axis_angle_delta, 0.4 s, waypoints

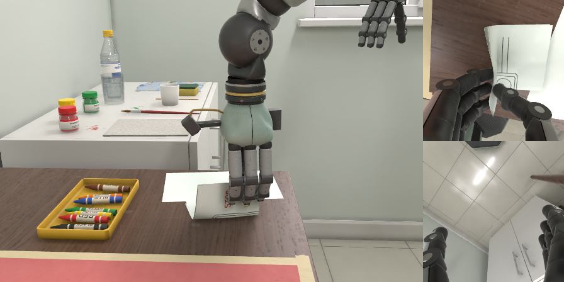R 558 51 1006, 0 0 -100, 0 100 0, 126, tips 0 -75 145, 23 74 147, 0 74 147, -23 74 147. L 460 631 807, -1 0 -100, 84 -54 -1, 0, tips 0 8 143, 23 -7 145, 0 -9 147, -23 -3 145. Camera 13 1084 1088, 73 -62 -29, -65 -76 -1

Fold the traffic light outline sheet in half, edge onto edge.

right position: 0.0 0.0 0.0; rotation: 0.73 -0.68 -0.08 0.1
left thumb: 0.0 0.1 0.1; index: 0.0 -0.3 0.1; middle: 0.0 0.2 0.0; ring: 0.0 -0.3 0.1
